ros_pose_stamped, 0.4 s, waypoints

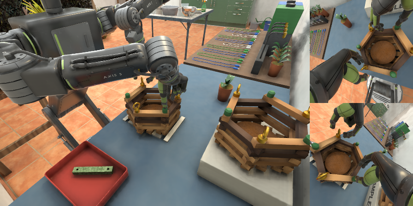R 541 3 148, 0 -1 -100, -19 98 -1, 34, tips 15 22 125, 24 71 126, 7 72 126, -10 40 66, -21 39 60. L 380 71 152, -26 -23 -94, -69 -63 35, 38, tips 15 -20 124, 23 -73 125, 7 -73 125, -10 -40 66, -22 -39 60. Base. Camera 758 -379 482, -45 64 -62, 83 56 -3
right_pose: {position: {x: 0.5408, y: 0.0031, z: 0.1477}, orientation: {x: -0.094, y: 0.996, z: -0.007, w: 0.000}}
right_gripper: {position: 0.0340}
right_thumb: {thumb_x: 0.0152, thumb_y: 0.0223, thumb_z: 0.1245}
right_index: {index_x: 0.0237, index_y: 0.0711, index_z: 0.1256}
right_middle: {middle_x: 0.0065, middle_y: 0.0715, middle_z: 0.1255}
right_ring: {ring_x: -0.0097, ring_y: 0.0399, ring_z: 0.0660}
right_little: {little_x: -0.0212, little_y: 0.0392, little_z: 0.0595}
left_pose: {position: {x: 0.3798, y: 0.0715, z: 0.1524}, orientation: {x: 0.901, y: -0.397, z: -0.073, w: 0.160}}
left_gripper: {position: 0.0376}
left_thumb: {thumb_x: 0.0148, thumb_y: -0.0202, thumb_z: 0.1241}
left_index: {index_x: 0.0234, index_y: -0.0727, index_z: 0.1250}
left_middle: {middle_x: 0.0066, middle_y: -0.0728, middle_z: 0.1249}
left_ring: {ring_x: -0.0101, ring_y: -0.0399, ring_z: 0.0656}
left_little: {little_x: -0.0217, little_y: -0.0387, little_z: 0.0599}
base: {forward: 0.0000, left: 0.0000, turn_left: 0.000}

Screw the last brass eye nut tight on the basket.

right_pose: {position: {x: 0.5407, y: 0.0030, z: 0.1400}, orientation: {x: -0.095, y: 0.995, z: -0.003, w: -0.002}}
right_gripper: {position: 0.0325}
right_thumb: {thumb_x: 0.0149, thumb_y: 0.0245, thumb_z: 0.1246}
right_index: {index_x: 0.0237, index_y: 0.0709, index_z: 0.1256}
right_middle: {middle_x: 0.0065, middle_y: 0.0715, middle_z: 0.1256}
right_ring: {ring_x: -0.0097, ring_y: 0.0398, ring_z: 0.0655}
right_little: {little_x: -0.0212, little_y: 0.0395, little_z: 0.0596}
left_pose: {position: {x: 0.3804, y: 0.0712, z: 0.1514}, orientation: {x: 0.952, y: -0.255, z: -0.048, w: 0.165}}
left_gripper: {position: 0.0267}
left_thumb: {thumb_x: 0.0148, thumb_y: -0.0255, thumb_z: 0.1241}
left_index: {index_x: 0.0234, index_y: -0.0662, index_z: 0.1250}
left_middle: {middle_x: 0.0066, middle_y: -0.0663, middle_z: 0.1249}
left_ring: {ring_x: -0.0101, ring_y: -0.0398, ring_z: 0.0656}
left_little: {little_x: -0.0214, little_y: -0.0388, little_z: 0.0600}
base: {forward: 0.0000, left: 0.0001, turn_left: 0.000}
